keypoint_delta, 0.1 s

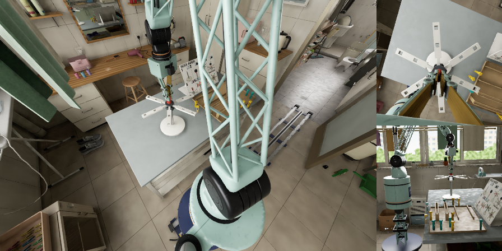R -123 508 620, 0 100 0, 62 0 79, 7. Base. Camera 1643, 0 79 61, 100 0 0

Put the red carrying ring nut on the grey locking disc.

R500501500499500511501500490 B500500500
